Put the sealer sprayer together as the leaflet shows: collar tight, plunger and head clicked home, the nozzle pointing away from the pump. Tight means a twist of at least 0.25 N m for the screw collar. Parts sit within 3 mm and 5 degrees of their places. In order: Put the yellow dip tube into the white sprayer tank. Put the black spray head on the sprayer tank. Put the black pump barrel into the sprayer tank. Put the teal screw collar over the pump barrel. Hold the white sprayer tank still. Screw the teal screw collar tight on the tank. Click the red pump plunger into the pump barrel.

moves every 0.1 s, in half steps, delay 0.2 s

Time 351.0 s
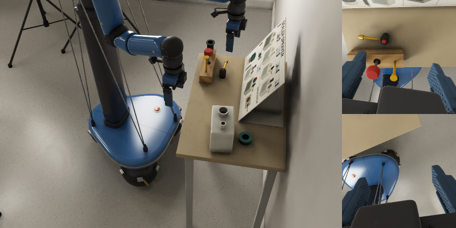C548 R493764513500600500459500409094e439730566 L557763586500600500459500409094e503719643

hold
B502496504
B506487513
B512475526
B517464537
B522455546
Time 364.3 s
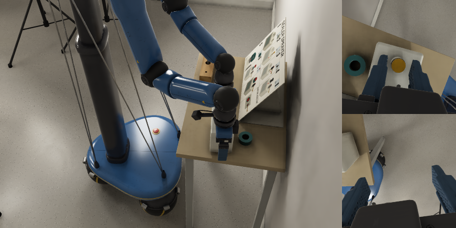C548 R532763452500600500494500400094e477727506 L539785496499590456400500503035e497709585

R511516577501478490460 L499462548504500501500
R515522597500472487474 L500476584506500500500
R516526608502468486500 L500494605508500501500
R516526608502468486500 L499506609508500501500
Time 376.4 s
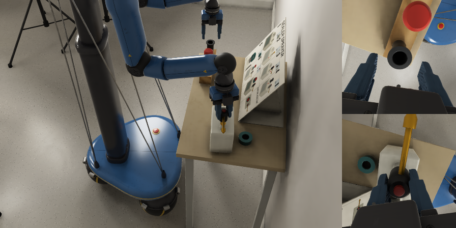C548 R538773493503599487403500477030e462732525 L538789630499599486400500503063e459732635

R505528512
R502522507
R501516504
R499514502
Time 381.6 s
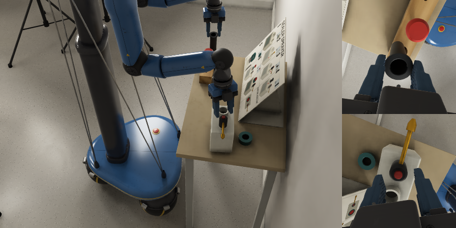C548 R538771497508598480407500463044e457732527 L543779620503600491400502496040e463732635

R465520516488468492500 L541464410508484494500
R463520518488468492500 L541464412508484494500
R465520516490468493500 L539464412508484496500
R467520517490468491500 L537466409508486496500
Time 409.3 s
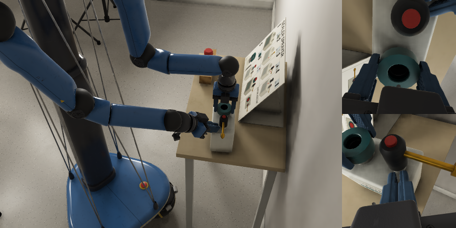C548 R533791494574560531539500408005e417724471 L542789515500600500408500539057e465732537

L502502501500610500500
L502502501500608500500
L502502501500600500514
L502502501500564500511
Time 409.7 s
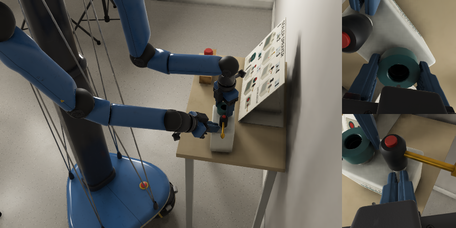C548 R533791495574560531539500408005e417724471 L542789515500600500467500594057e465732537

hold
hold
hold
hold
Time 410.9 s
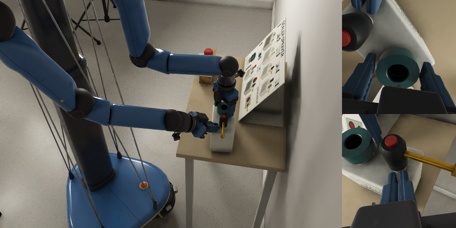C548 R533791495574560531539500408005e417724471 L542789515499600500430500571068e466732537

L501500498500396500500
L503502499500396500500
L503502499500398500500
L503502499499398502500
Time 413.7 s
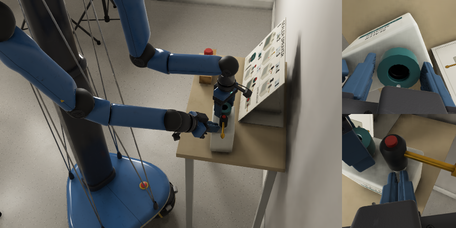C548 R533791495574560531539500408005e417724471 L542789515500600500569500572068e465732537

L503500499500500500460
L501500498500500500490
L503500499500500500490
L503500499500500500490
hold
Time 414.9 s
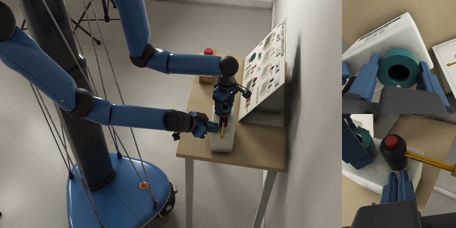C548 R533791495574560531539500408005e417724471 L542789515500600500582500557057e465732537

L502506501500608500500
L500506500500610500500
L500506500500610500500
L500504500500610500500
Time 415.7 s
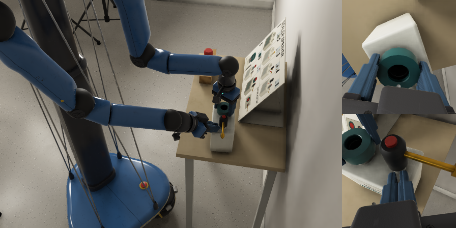C548 R533791495574560531539500408005e417724471 L542789515500600500560500420057e465732537

L500504500500610500500
L499504502500608500500
L499504502499608502500
L499504502499610502500
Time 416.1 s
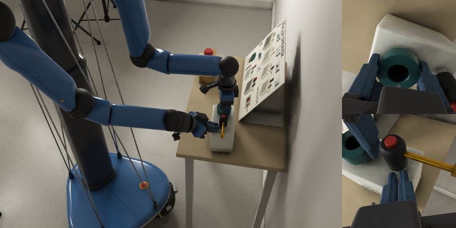C548 R533791495574560531539500408005e417724471 L542789515501600500480500402057e465732537

L499502502500610500500
L499502502500610500500
L501502503500610500500
L501502503500608500500
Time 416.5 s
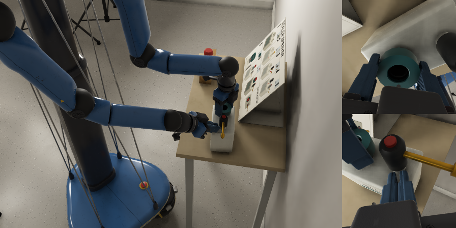C548 R533791494574560531539500408005e417724471 L542790515500600500414500449057e465732537

L501502503500608500500
L501502503500610500500
L501502503500610500500
L501502503500608500500
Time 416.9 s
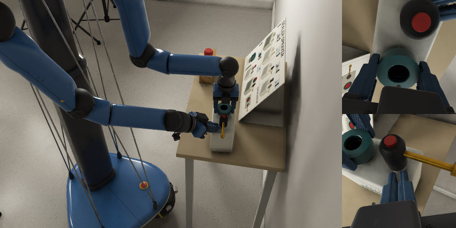C548 R533791494574560531539500408005e417724471 L542790515500600500404500529057e465732537

L501500503500610500500
L503500503500610500500
L504500501500608500500
L504500501500602500514
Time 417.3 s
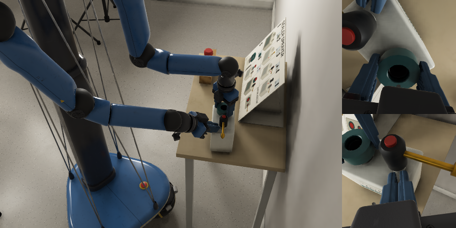C548 R533791495574560531539500408005e417724471 L542790515500600500467500594057e465732537

L504500501500564500511
hold
hold
hold
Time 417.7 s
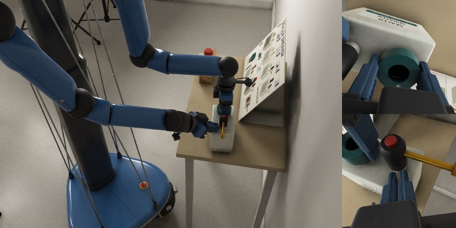C548 R533791495574560531539500408005e417724471 L542790515500600500505500600057e465732537

hold
L500502500500492500500
L500502500500456500500
L503502499499418502500
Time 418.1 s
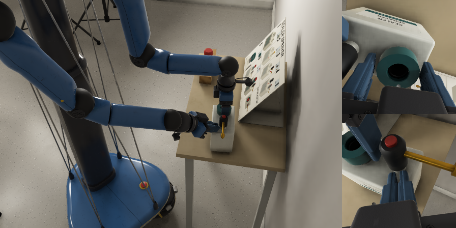C548 R533791495574560531539500408005e417724471 L542790515500600500502500600068e465732537

L503502499499400502500
L502502501500396500500
L502502501500396500500
L503500499502396501500
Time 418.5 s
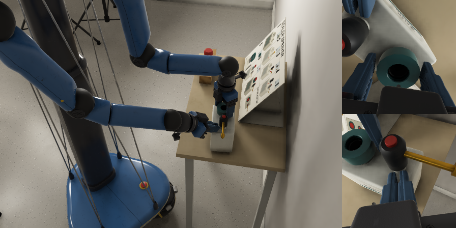C548 R533791495574560531539500408005e417724471 L542790515500600500430500571068e465732537

L503500499502396501500
L503502499500396500500
L502502501500396500500
L502500501500396500500
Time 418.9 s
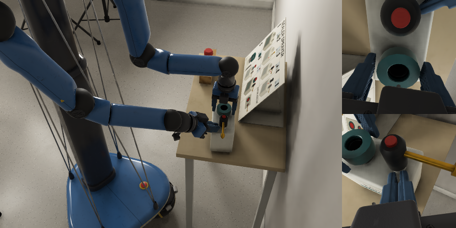C548 R533791495574560531539500408005e417724471 L542790515500600500400500510068e465732537

L503500499500398500500
L503502499499396502500
L502502501499396502500
L502500501500396500500
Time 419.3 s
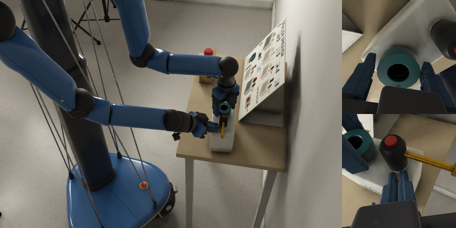C548 R533791495574560531539500408005e417724471 L542790515500600500424500435068e465732537

L503500499500398500500
L503500499500396500500
L503502499500396500500
L501502498500398500500
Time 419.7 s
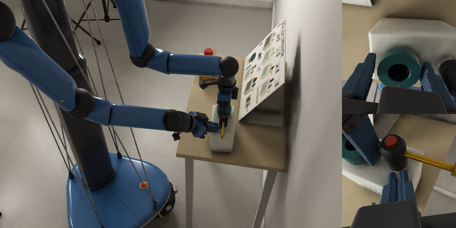C548 R533791495574560531539500408005e417724471 L542790515500600500493500400068e465732537

L500502500500396500500
L502500501500396500500
L504500501500396500500
L504500499500396500500
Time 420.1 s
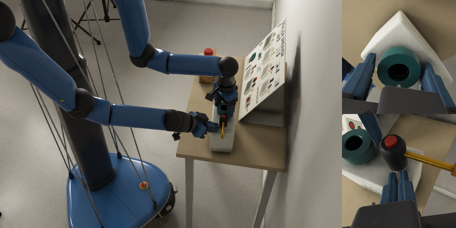C548 R533791495574560531539500408005e417724471 L542790515500600500573500432068e465732537

L503502499500398500500
L501502498500396500500
L502500501499396502500
L502500501500396500500
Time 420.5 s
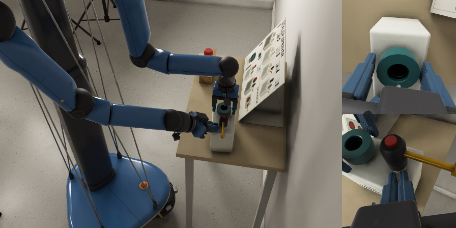C548 R533791495574560531539500408005e417724471 L542790515500600500600500495068e465732537

L503502499500398500500
L501502498500404500500
L502500501500440500500
L502500501500480500500
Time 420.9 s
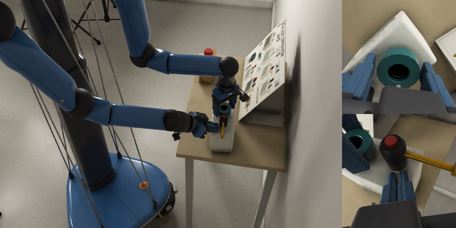C548 R533791495574560531539500408005e417724471 L542790515500600500575500566068e465732537

hold
L501502498500500500460
L501502498500500500460
L503502499500500500460
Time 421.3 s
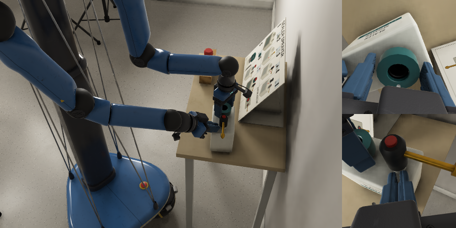C548 R533791495574560531539500408005e417724471 L542790515500600500569500573068e465732537

hold
L502500501500500500460
L502500501500500500490
L502500501499500502490
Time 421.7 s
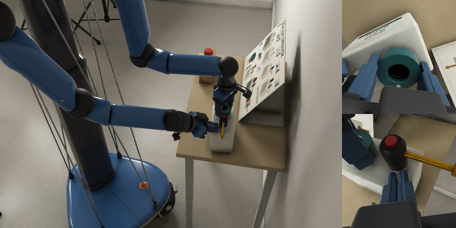C548 R533791495574560531539500408005e417724471 L542790515500600500569500573057e465732537

L502500501499502502490
hold
L503500499500500500500
hold
hold
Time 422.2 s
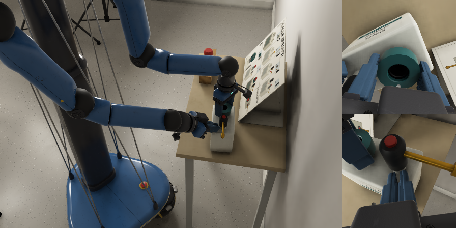C548 R533791495574560531539500408005e417724471 L542790515500600500569500572057e465732537

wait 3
L504500499
hold
hold
R494520498 L504504499500516500500
L504506499500538500500
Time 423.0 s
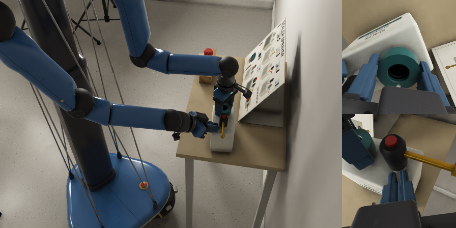C548 R533791495574560531539499408005e417724471 L542790515500600500569500572057e465732537

L504508499500568500500
L504506499500594500500
L504506499500606500500
L504508499500610500500
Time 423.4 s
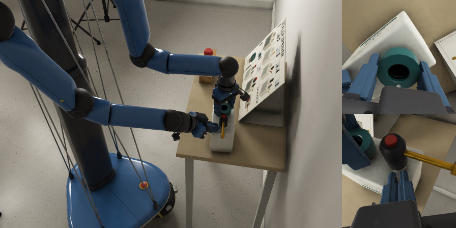C548 R533791494574560531539499408005e417724471 L542790515500600500591500541057e466732537

L504506499500612500500
L504506499500610500500
L503506499500610500500
L503508499500610500500
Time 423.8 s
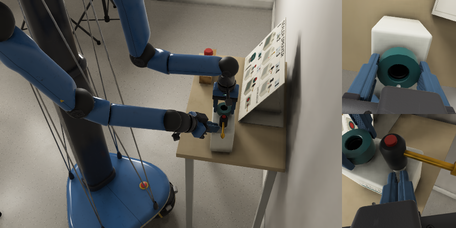C548 R533791494574560531539499408005e417724471 L542790515500600500592500460057e466732537

L503506499500610500500
L504506499500610500500
R496520501 L504506499500610500500
L503506499500610500500
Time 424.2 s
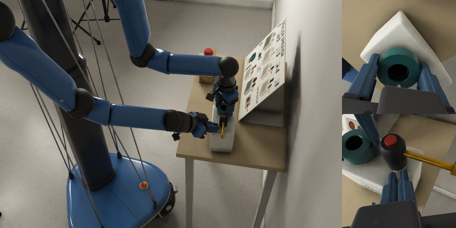C548 R533791494574560531539499408005e417724471 L542790515500600500532500405057e466732537

L503506499500610500500
L502506501500610500500
L502506501500610500500
L504504501500610500500
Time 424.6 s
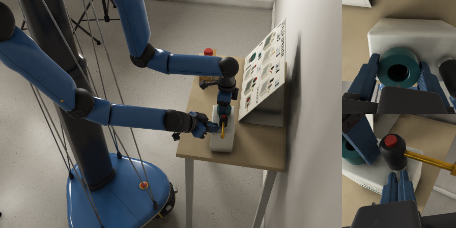C548 R533791495574560531539499408005e417724471 L542790515500600500452500412057e466732537

L502504501500610500500
L502504501500610500500
L504504501500610500500
L504504501500610500500
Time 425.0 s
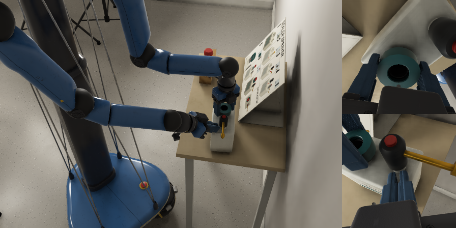C548 R533791494574560531539500408005e417724471 L542790515500600500403500477057e466732537

L504504501500610500500
L504504499500608500500
L504504499500608500500
L504504499500610500500
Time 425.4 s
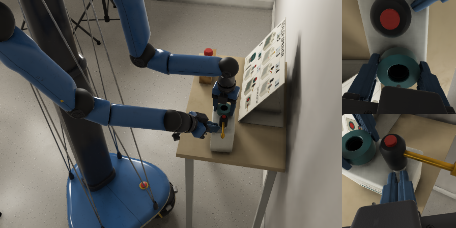C548 R533791494574560531539499408005e417724471 L542790515500600500418500557057e466732537

L504504499500610500500
L504504499500602500514
L504504499500562500510
hold
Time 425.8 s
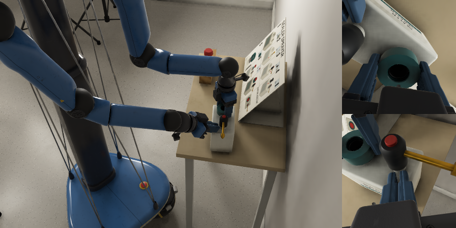C548 R533791495574560531539499408005e417724471 L542790515500600500487500599057e466732537

L504504499500502500500
hold
L502502501
L500502500499492502500
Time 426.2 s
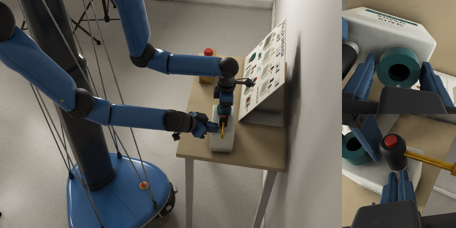C548 R533791495574560531539499408005e417724471 L542791515500600500505500600067e466732537

L500502500499454502500
L503500499500412500500
L503500499500394500500
L503500499500392500500
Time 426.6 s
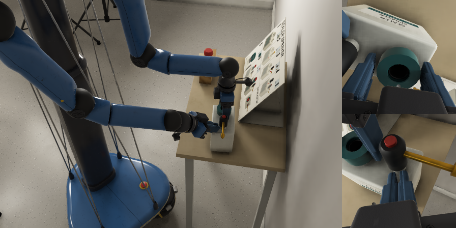C548 R533791495574560531539499408005e417724471 L542791515499600500480500598067e466732537

L502500501502392501500
L502502501502392501500
L503502499500392500500
L503500499500392500500
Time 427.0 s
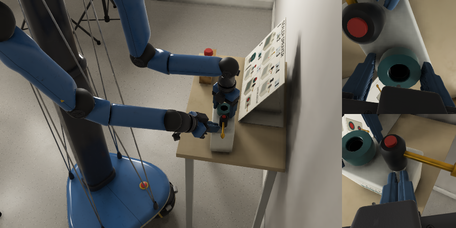C548 R533791495574560531539499408005e417724471 L542791515500600500410500543067e466732537

L502500501500390500500
L502502501500390500500
L503502499499392502500
L503500499499400502500
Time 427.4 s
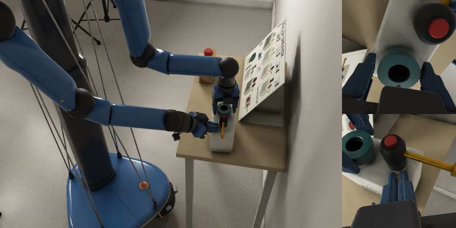C548 R533791495574560531539499408005e417724471 L542791515500600500404500471067e465732537

L503500499500438500500
L503502499500478500500
hold
L502502501500500500460
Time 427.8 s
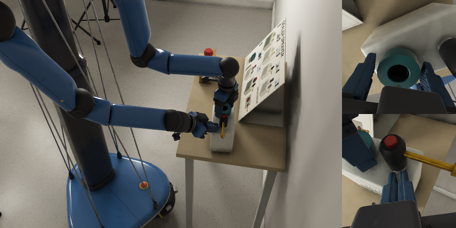C548 R533791495574560531539499408005e417724471 L542790515500600500436500423067e466732537

L502502501500502500460
L502500501500502500460
L503500499
hold
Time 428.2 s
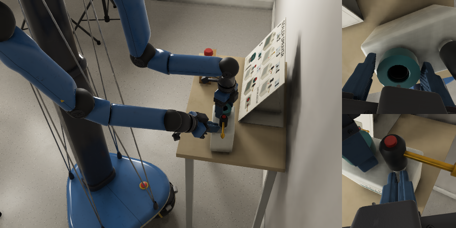C548 R533791495574560531539499408005e417724471 L542791515500600500436500423067e466732537

L503502499500500500490
L503502499500500500490
L503502499500500500490
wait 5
L502504501500516500500
L502504501500536500500
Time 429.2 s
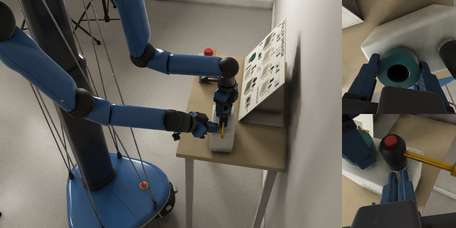C548 R533791495574560531539499408005e417724471 L542790515500600500436500423057e466732537

L502504501500558500500
L502504501500572500500
L502504501500560500500
L502506501500540500500
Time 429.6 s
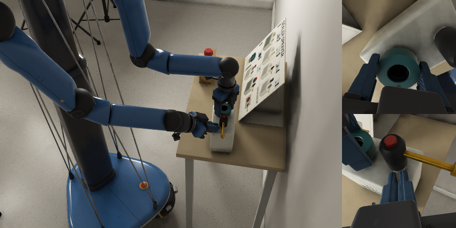C548 R533791494574560531539499408005e417724471 L542790515500600500411500454057e466732537

L502504501500530500500
L502504501500528500500
L504506501500528500500
L504506501500528500500
